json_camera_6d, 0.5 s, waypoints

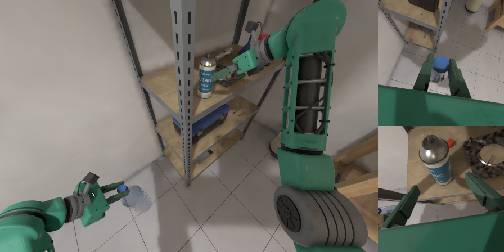R 131 -200 473, -51 2 86, 73 -52 44, 104. L -236 231 471, 50 8 86, 70 55 -45, 30. Base. Head 0 50. Camera 1043, 0 -64 -77
{"right": {"position": [0.131, -0.200, 0.473], "rotation": [-0.457, -0.852, -0.255, 0.729, -0.523, 0.442], "gripper": 0.104}, "left": {"position": [-0.236, 0.231, 0.471], "rotation": [0.506, -0.834, -0.218, 0.704, 0.546, -0.454], "gripper": 0.030}, "base": [0.000, 0.000, 0.000], "head": [0.002, 0.871]}

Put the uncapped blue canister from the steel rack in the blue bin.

{"right": {"position": [0.070, -0.244, 0.522], "rotation": [-0.456, -0.851, -0.260, 0.730, -0.525, 0.438], "gripper": 0.104}, "left": {"position": [-0.236, 0.231, 0.471], "rotation": [0.506, -0.835, -0.218, 0.704, 0.546, -0.454], "gripper": 0.021}, "base": [0.000, 0.000, 0.000], "head": [0.003, 0.872]}
